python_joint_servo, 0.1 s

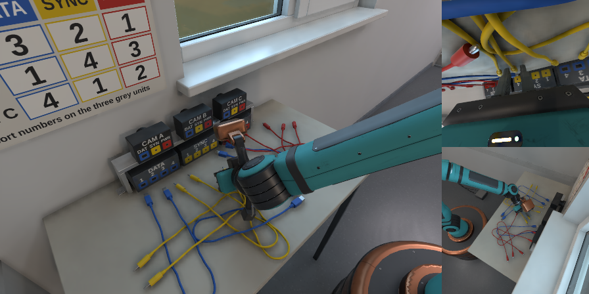R joints -57 6 122 110 -42 -74, 541 486 16, 76 3 -65, -4 100 0, 21. Camera 131 655 506, 70 -26 -66, -37 -93 -3
arm.servo_j([-0.997, 0.108, 2.129, 1.928, -0.732, -1.290])
arm.gripper.move(0.021)

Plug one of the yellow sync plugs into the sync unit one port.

arm.servo_j([-0.996, 0.109, 2.129, 1.929, -0.732, -1.292])
arm.gripper.move(0.000)
